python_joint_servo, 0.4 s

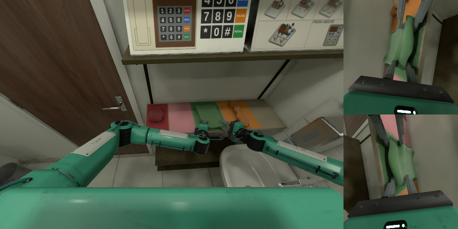R joints 18 73 -55 116 -17 -14 2, 549 -319 1032, 80 43 -43, 47 2 88, 28. L joints 56 0 -99 93 -10 -76 10, 545 -206 1031, 84 -32 -43, -47 -2 -88, 28. Torso joints 839. Base. Head 0 50. Camera 132 -3 1626, 64 0 -77, 0 -100 0
right.servo_j([0.314, 1.266, -0.952, 2.025, -0.300, -0.252, 0.033])
right.gripper.move(0.028)
left.servo_j([0.971, -0.003, -1.728, 1.621, -0.175, -1.318, 0.181])
left.gripper.move(0.028)
torso.move(0.839)
base.move(0.000, 0.000, 0.000)
head.move(0.000, 0.872)

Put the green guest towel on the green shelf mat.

right.servo_j([0.225, 1.290, -0.894, 2.066, -0.364, -0.268, 0.076])
right.gripper.move(0.031)
left.servo_j([0.960, -0.007, -1.743, 1.656, -0.188, -1.357, 0.195])
left.gripper.move(0.031)
torso.move(0.841)
